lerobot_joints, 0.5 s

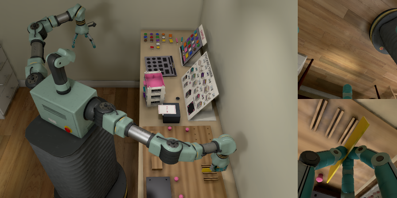R joints 75 100 -90 60 -109 94 -100, 200 -786 127, 0 -1 -100, -86 -51 0, 0, tips 0 -9 145, 5 4 145, -4 4 145. L joints 110 44 -99 75 -119 122 -100, 560 328 309, 0 0 -100, 0 -100 0, 142, tips 0 82 147, 71 -41 147, -71 -41 147. Torso joints 361. Base. Camera -562 -766 1391, 60 31 -74, 48 -88 2
{"right_j1.pos": 75.1, "right_j2.pos": 99.6, "right_j3.pos": -89.5, "right_j4.pos": 59.6, "right_j5.pos": -109.0, "right_j6.pos": 94.1, "right_j7.pos": -100.0, "right_grip.pos": 0, "right_thumb_x.pos": 0.0, "right_thumb_y.pos": -8.7, "right_thumb_z.pos": 145.4, "right_index_x.pos": 5.2, "right_index_y.pos": 3.7, "right_index_z.pos": 145.4, "right_middle_x.pos": -4.4, "right_middle_y.pos": 3.7, "right_middle_z.pos": 145.5, "left_j1.pos": 110.5, "left_j2.pos": 43.7, "left_j3.pos": -99.4, "left_j4.pos": 75.5, "left_j5.pos": -118.8, "left_j6.pos": 121.7, "left_j7.pos": -100.4, "left_grip.pos": 100, "left_thumb_x.pos": 0.0, "left_thumb_y.pos": 82.0, "left_thumb_z.pos": 146.6, "left_index_x.pos": 71.1, "left_index_y.pos": -41.0, "left_index_z.pos": 146.5, "left_middle_x.pos": -71.1, "left_middle_y.pos": -41.0, "left_middle_z.pos": 146.5, "t1.pos": 360.7, "forward.pos": 0.0, "left.pos": 0.0, "turn_left.pos": 0.0}

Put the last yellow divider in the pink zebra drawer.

{"right_j1.pos": 79.5, "right_j2.pos": 100.8, "right_j3.pos": -89.0, "right_j4.pos": 65.8, "right_j5.pos": -114.8, "right_j6.pos": 98.7, "right_j7.pos": -96.2, "right_grip.pos": 29, "right_thumb_x.pos": 0.0, "right_thumb_y.pos": 19.9, "right_thumb_z.pos": 124.7, "right_index_x.pos": -28.5, "right_index_y.pos": -16.6, "right_index_z.pos": 110.7, "right_middle_x.pos": 28.0, "right_middle_y.pos": -16.0, "right_middle_z.pos": 110.2, "left_j1.pos": 110.4, "left_j2.pos": 43.7, "left_j3.pos": -99.4, "left_j4.pos": 75.5, "left_j5.pos": -118.8, "left_j6.pos": 121.6, "left_j7.pos": -100.3, "left_grip.pos": 100, "left_thumb_x.pos": 0.0, "left_thumb_y.pos": 82.0, "left_thumb_z.pos": 146.6, "left_index_x.pos": 71.1, "left_index_y.pos": -41.0, "left_index_z.pos": 146.5, "left_middle_x.pos": -71.1, "left_middle_y.pos": -41.1, "left_middle_z.pos": 146.5, "t1.pos": 361.2, "forward.pos": -0.2, "left.pos": -0.1, "turn_left.pos": 0.0}
